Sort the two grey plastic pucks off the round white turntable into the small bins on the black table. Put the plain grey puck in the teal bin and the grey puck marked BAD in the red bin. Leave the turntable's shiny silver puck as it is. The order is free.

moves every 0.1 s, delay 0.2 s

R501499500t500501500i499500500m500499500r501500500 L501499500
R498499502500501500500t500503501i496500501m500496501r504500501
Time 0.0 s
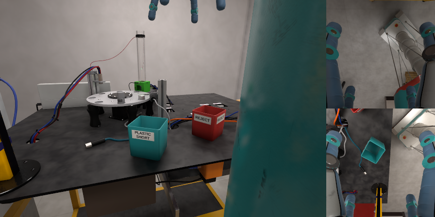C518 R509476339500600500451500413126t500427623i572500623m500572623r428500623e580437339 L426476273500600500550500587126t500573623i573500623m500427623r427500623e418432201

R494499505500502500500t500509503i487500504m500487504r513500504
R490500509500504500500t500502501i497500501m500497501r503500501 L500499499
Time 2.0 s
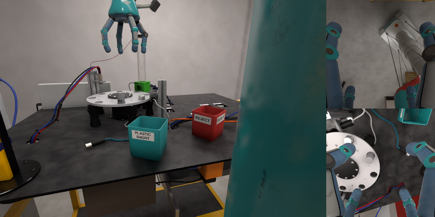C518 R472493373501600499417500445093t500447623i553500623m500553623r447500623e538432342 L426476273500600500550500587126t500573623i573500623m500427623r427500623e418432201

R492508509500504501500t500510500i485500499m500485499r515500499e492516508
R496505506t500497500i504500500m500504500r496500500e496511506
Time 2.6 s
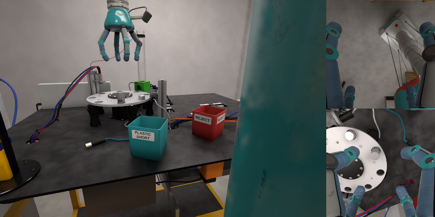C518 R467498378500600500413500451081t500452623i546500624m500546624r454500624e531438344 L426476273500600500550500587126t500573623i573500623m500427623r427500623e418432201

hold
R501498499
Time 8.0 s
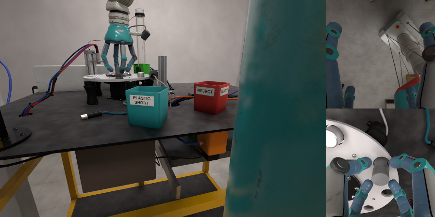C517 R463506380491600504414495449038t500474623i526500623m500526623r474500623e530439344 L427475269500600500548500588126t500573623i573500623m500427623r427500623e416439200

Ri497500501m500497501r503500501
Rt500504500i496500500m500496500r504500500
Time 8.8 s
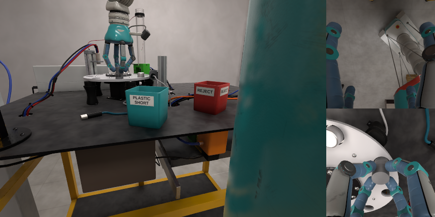C517 R463506380491600504414495449023t500482623i518500623m500518624r482500623e530439344 L427475269500600500548500588126t500573623i573500623m500427623r427500623e416439200

Rt500511494i484500491m500484491r516500491
hold
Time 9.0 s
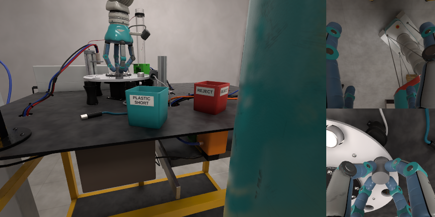C517 R463506380491600504414495449021t500483623i517500623m500517623r483500623e530439344 L427475269500600500548500588126t500573623i573500623m500427623r427500623e416439200

Rt500510495
hold
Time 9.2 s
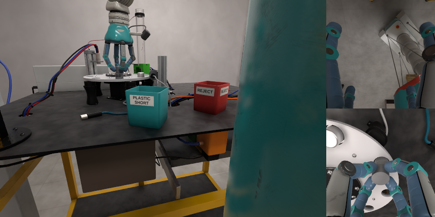C517 R463506380491600504414495449020t500483622i517500623m500517622r483500622e530439344 L427475269500600500548500588126t500573623i573500623m500427623r427500623e416439200

hold
R501494499
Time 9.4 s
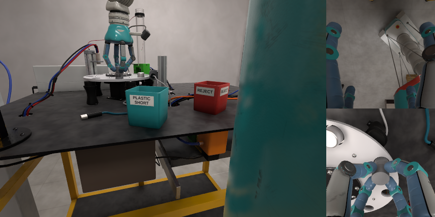C517 R463506380491600504414495449020t500483622i517500622m500517622r483500622e530439344 L427475269500600500548500588126t500573623i573500623m500427623r427500623e416439200

R501490498499500500500
R502487497
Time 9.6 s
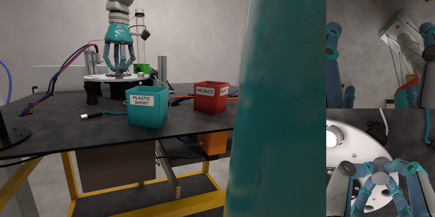C517 R463506380492600504414495449020t500483622i517500622m500517622r483500622e530439344 L427475269500600500548500588126t500573623i573500623m500427623r427500623e416439200

R503486496
R505485493500500499500
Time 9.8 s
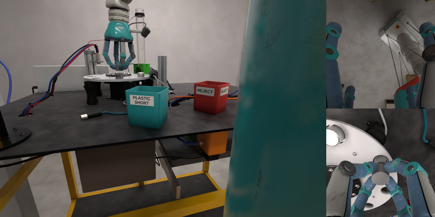C517 R463503380492600504414495449020t500483622i517500622m500517622r483500622e530438344 L427475269500600500548500588126t500573623i573500623m500427623r427500623e416439200

R507484491
R509485488500500499500
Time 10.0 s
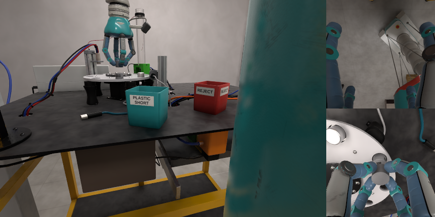C517 R463500379492600504414495449020t500483622i517500622m500517622r483500622e531437343 L427475269500600500548500588126t500573623i573500623m500427623r427500623e416439200

R511487485499500499500
R512489483499500499500
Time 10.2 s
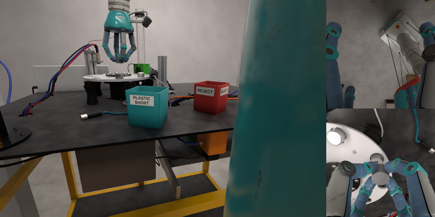C517 R465497377492600504414495449020t500483622i517500622m500517622r483500622e533435343 L427475269500600500548500588126t500573623i573500623m500427623r427500623e416439200

R513490481
R514491480499500499500e519498501
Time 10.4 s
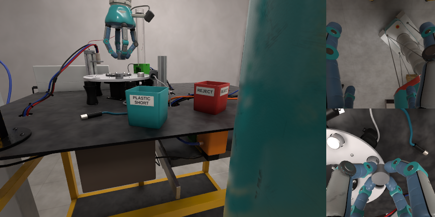C517 R467495373493600503414495449020t500483622i517500622m500517622r483500622e536433342 L427475269500600500548500588126t500573623i573500623m500427623r427500623e416439200

R515493480499500498500
R515495479
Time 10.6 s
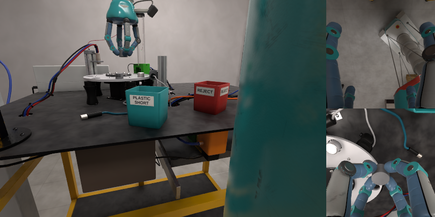C517 R470493369494600503414496449020t500483622i517500622m500517622r483500622e540432342 L427475269500600500548500588126t500573623i573500623m500427623r427500623e416439200

R515496478 L501498499
R515498477499500499500
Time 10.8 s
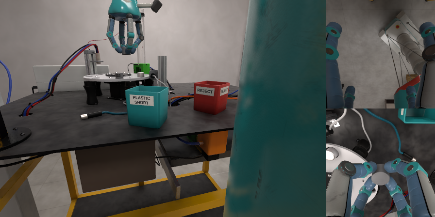C517 R473492365495600502414497449020t500483622i517500622m500517622r483500622e544432342 L427475269500600500548500588126t500573623i573500623m500427623r427500623e416439200

R516501478499500498500
R515503479
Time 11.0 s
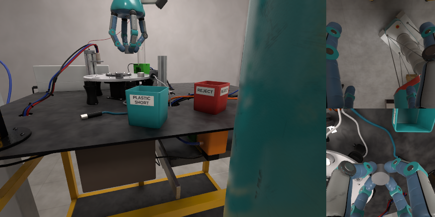C517 R477491360495600502414497449020t500483622i517500622m500517622r483500622e549431342 L427475269500600500548500588126t500573623i573500623m500427623r427500623e416439200

R514504479499500499500
R514505480
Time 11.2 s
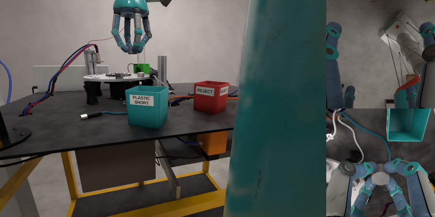C517 R480492355497600502414498449020t500483622i517500622m500517622r483500622e552432343 L427475269500600500548500588126t500573623i573500623m500427623r427500623e416439200

R513507481499500499500
R512509482499500498500
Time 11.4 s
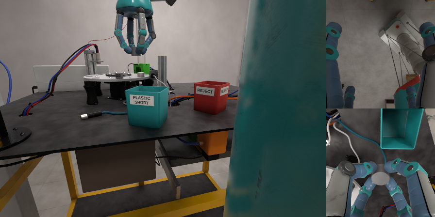C517 R483493351497600501414498449020t500483622i517500622m500517622r483500622e556432343 L427475269500600500548500588126t500573623i573500623m500427623r427500623e416439200

R511510484e508508504
R509511487
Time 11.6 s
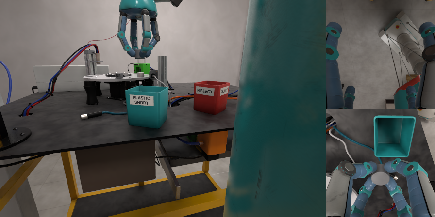C517 R486495347498600501414498449020t500483622i517500622m500517622r483500622e558434343 L427475269500600500548500588126t500573623i573500623m500427623r427500623e416439200

R508512489499501499500
R506511491
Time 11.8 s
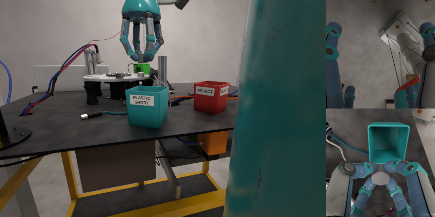C517 R488498344499600500414499449020t500483622i517500622m500517622r483500622e560435344 L427475269500600500548500588126t500573623i573500623m500427623r427500623e416439200

R504511493
R503510495
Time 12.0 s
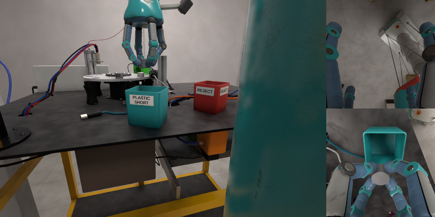C517 R489501341500600500414500450020t500483622i517500622m500517622r483500622e561436345 L427475269500600500548500588126t500573623i573500623m500427623r427500623e416439200

R503508497
R502504499
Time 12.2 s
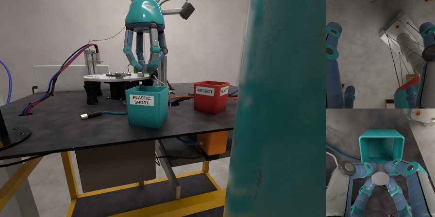C517 R490503340500600500413500450020t500483622i517500622m500517622r483500622e562437345 L427475269500600500548500588126t500573623i573500623m500427623r427500623e416439200

hold
hold
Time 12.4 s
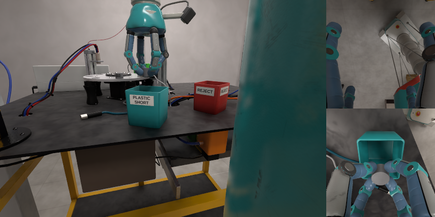C517 R490505340500600500414500450020t500483622i517500622m500517622r483500622e562437345 L427475269500600500548500588126t500573623i573500623m500427623r427500623e416439200

R501502499
R501506499
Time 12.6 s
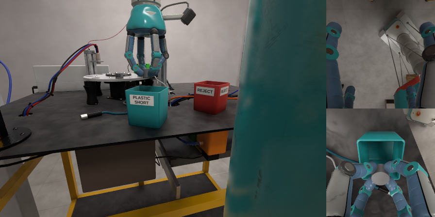C517 R491505340500600500414500450020t500483622i517500622m500517622r483500622e562437345 L427475269500600500548500588126t500573623i573500623m500427623r427500623e416439200

R501509500
R500511500
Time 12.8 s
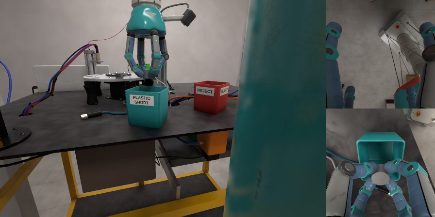C517 R491506340500600500414500450020t500483622i517500622m500517622r483500622e562437345 L427475269500600500548500588126t500573623i573500623m500427623r427500623e416439200

R501513500500499499500
R501513500
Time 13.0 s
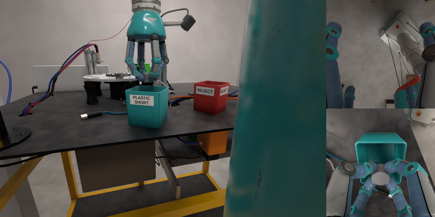C517 R491509340500600500414500450020t500483622i517500622m500517622r483500622e561437345 L427475269500600500548500588126t500573623i573500623m500427623r427500623e416439200

R501512500
R501512500
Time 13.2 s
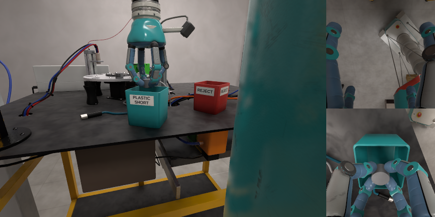C517 R491511340500600500414500449020t500483622i517500622m500517622r483500622e560437345 L427475269500600500548500588126t500573623i573500623m500427623r427500623e416439200

R500510500
R500507500
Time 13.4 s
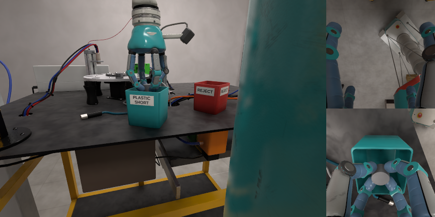C517 R491515340501600500414500449020t500483622i517500622m500517622r483500622e559437346 L427475269500600500548500588126t500573623i573500623m500427623r427500623e416439200

R501503499
R501500499
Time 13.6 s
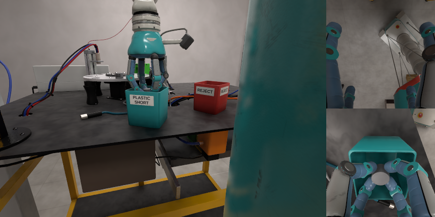C517 R491517340501600500414500449020t500483622i517500622m500517622r483500622e558437346 L427475269500600500548500588126t500573623i573500623m500427623r427500623e416439200

hold
hold
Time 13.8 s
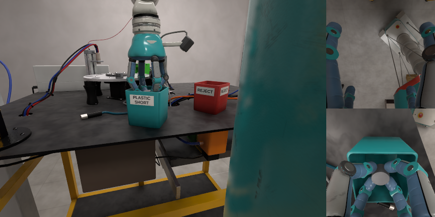C517 R491518340501600500414501449020t500483622i517500622m500517622r483500622e557437346 L427475269500600500548500588126t500573623i573500623m500427623r427500623e416439200

Rt500505498i492500497m500493497r508500497
Rt500499500i499500500m500499500r501500500
Rt500498500i501500500m500501500r499500500
Rt500497500i503500500m500502500r497500500
hold
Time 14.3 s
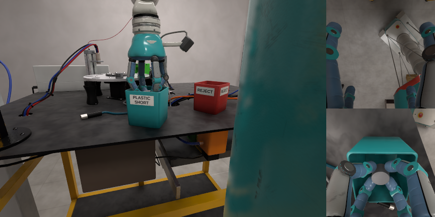C517 R491518340501600500414500449022t500482623i518500623m500518623r482500623e557437346 L427475269500600500548500588126t500573623i573500623m500427623r427500623e416439200

hold
Rm500502500
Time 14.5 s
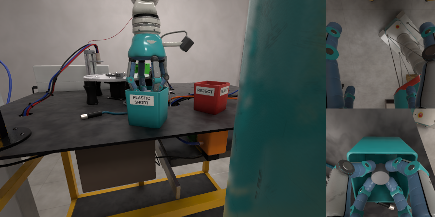C517 R491518340501600500414500449025t500480623i519500623m500519623r481500623e557437346 L427475269500600500548500588126t500573623i573500623m500427623r427500623e416439200

Rt500499500i501500500m500502500r499500500
Ri501500500r499500500
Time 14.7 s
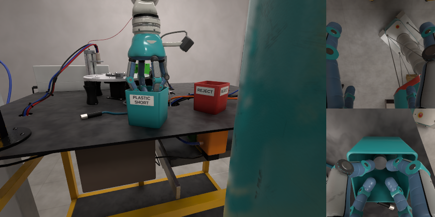C517 R491518340501600500414500449026t500480623i520500623m500519623r480500623e557437346 L427475269500600500548500588126t500573623i573500623m500427623r427500623e416439200

Ri501500500r499500500
Ri501500500m500501500r499500500
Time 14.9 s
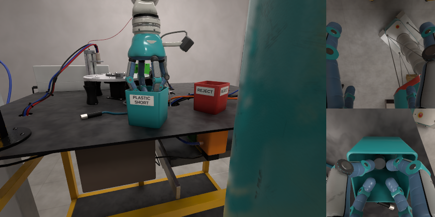C517 R491518340501600500414500449028t500479623i520500623m500520623r480500623e557437346 L427475269500600500548500588126t500573623i573500623m500427623r427500623e416439200

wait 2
R501493500
R501487500
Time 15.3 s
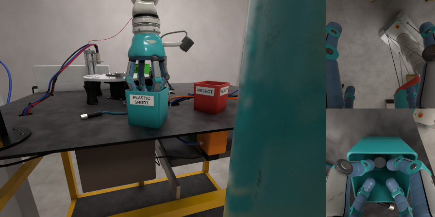C517 R491518340501600500414500449029t500479623i521500623m500521623r479500623e557437346 L427475269500600500548500588126t500573623i573500623m500427623r427500623e416439200

R501484499
R501484499
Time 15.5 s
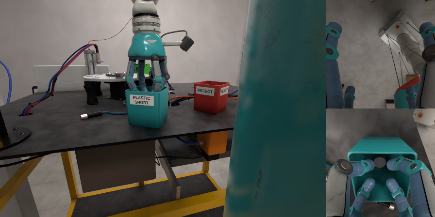C517 R491517340501600500414500449029t500479623i521500623m500521623r479500623e558437346 L427475269500600500548500588126t500573623i573500623m500427623r427500623e416439200

R500484500500500501500
R500486500
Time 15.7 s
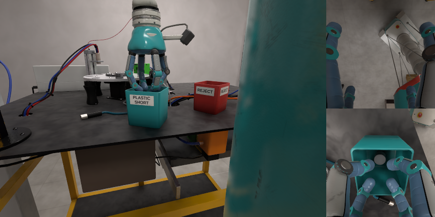C517 R491514340501600500414500449029t500479623i521500623m500521623r479500623e559437345 L427475269500600500548500588126t500573623i573500623m500427623r427500623e416439200

R501491499
hold
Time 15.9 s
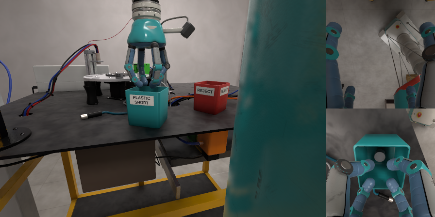C517 R491511340500600500414500449029t500479623i521500623m500521623r479500623e560437345 L427475269500600500548500588126t500573623i573500623m500427623r427500623e416439200

hold
hold
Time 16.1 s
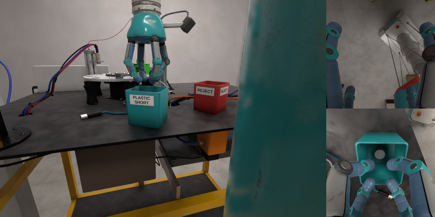C517 R491509340500600500414499449029t500479623i521500623m500521623r479500623e561437345 L427475269500600500548500588126t500573623i573500623m500427623r427500623e416439200

R500495501500501500500t500499500i501500500m500501500r499500500
R499490502t500498500e500501501
R497488504501501500500e500501501
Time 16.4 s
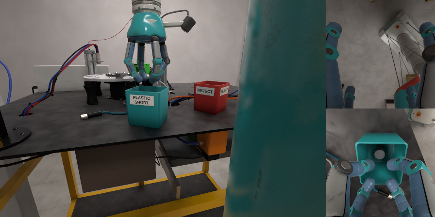C517 R491509340500600500414500449029t500479623i521500623m500521623r479500623e561437345 L427475269500600500548500588126t500573623i573500623m500427623r427500623e416439200

R496487506501502501500i502500500m500502500r498500500e499499499
R495486508
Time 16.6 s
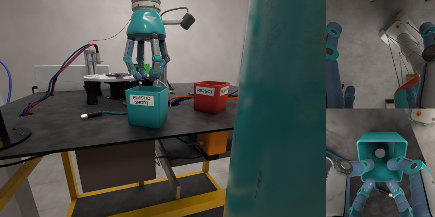C517 R490507341500600500414500450031t500478623i522500623m500522623r478500623e561437345 L427475269500600500548500588126t500573623i573500623m500427623r427500623e416439200

R494485510500501501500t500499500
R492485511500502501500
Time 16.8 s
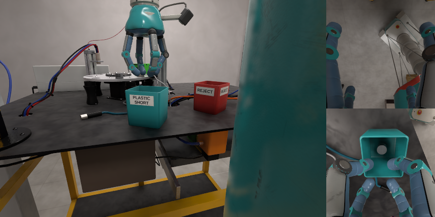C517 R489504342499600500413499451032t500477623i522500623m500522623r478500623e561437345 L427475269500600500548500588126t500573623i573500623m500427623r427500623e416439200

R490486513501502501500t500499500i501500500m500501500r499500500
R489487516501502501500
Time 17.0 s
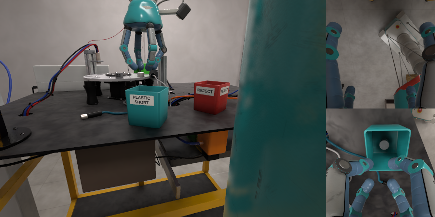C517 R488501344499600500412499452033t500477623i524500623m500524623r477500623e560436345 L427475269500600500548500588126t500573623i573500623m500427623r427500623e416439200

R488488517500502501500t500499500i501500500m500501500r499500500
R487490519501502501500i501500500r499500500
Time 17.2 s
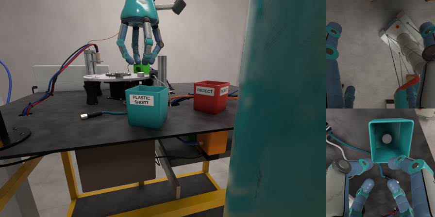C517 R485498347498600501412498453034t500476623i524500623m500524623r476500623e558434344 L427475269500600500548500588126t500573623i573500623m500427623r427500623e416439200

R487491520501503501500t500498500i501500500m500501500r499500500
R487492521501503501500i501500500r499500500
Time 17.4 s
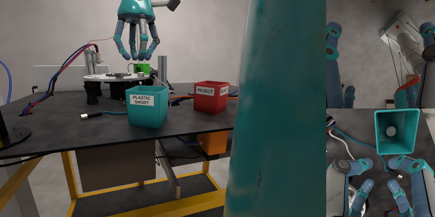C517 R483496351497600501411498455035t500476623i524500623m500524623r476500623e556433343 L427475269500600500548500588126t500573623i573500623m500427623r427500623e416439200

R487494521501502501500i501500500m500502500r499500500
R486496522501502501500i501500500r499500500
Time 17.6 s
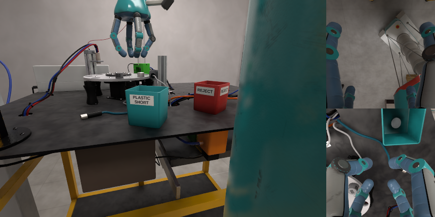C517 R479494355497600501410498456036t500475623i525500623m500525623r475500623e552432342 L427475269500600500548500588126t500573623i573500623m500427623r427500623e416439200

R486497522500503501500t500499500i501500500r498500500e481502501
R486499521500503502500i501500500r499500500e482504502
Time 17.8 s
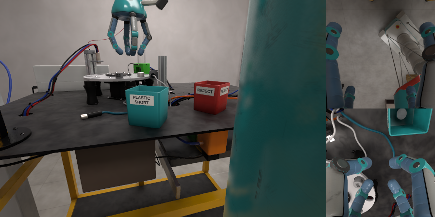C517 R476493360496600502409497458038t500474623i525500623m500525623r475500623e548431342 L427475269500600500548500588126t500573623i573500623m500427623r427500623e416439200

R487503521501502502500i502500500m500501500r499500500e481504501
R487505520501502501500r499500500e480505501
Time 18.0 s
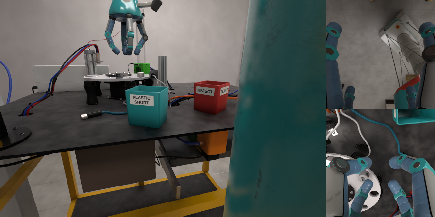C517 R473493365496600502409497460039t500474623i526500623m500526623r474500623e544431342 L427475269500600500548500588126t500573623i573500623m500427623r427500623e416439200

R487507518501502501500t500499500m500501500
R489510516501502501500r499500500
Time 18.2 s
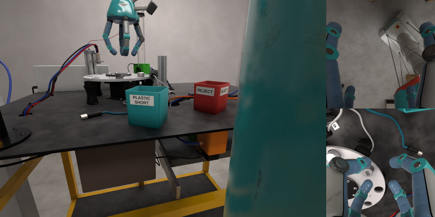C517 R470494370494600502408496461040t500473623i527500623m500527623r473500623e540432342 L427475269500600500548500588126t500573623i573500623m500427623r427500623e416439200

R492513514501502501500t500498500i501500500m500501500r499500500
R494514510501502501500r499500500
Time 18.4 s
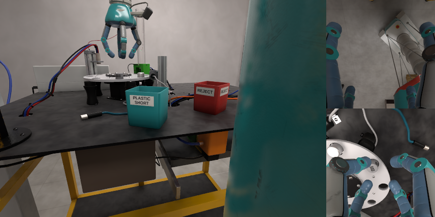C517 R467495373494600502407495463041t500473623i527500623m500527623r473500623e535433342 L427475269500600500548500588126t500573623i573500623m500427623r427500623e416439200

R495515507501502501500i501500500m500502500r498500500e494510504
R497514505i501500500m500501500r499500500e497511505
